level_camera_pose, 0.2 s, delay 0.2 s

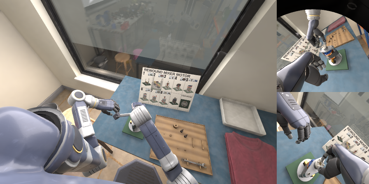R -17 589 300, -1 100 0, -8 0 100, 10, tips 14 29 124, 15 64 125, 7 43 74, -10 40 66, -22 39 59. L -159 610 319, 20 98 3, -97 21 -13, 19, tips 15 -30 125, 21 -64 125, 4 -65 126, -12 -65 122, -28 -67 109. Base. Camera 765, 0 77 63, 100 0 0
R496647325499600500492500600010t500500500i500500500m500500500r500500500l500500500 L460653330520598503403521487019t500500500i500500500m500500500r500500500l500500500 B500500500

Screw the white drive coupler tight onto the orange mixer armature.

R496647325500600500569500572008t502502500i499501500m500500499l500500499 Lm500500501
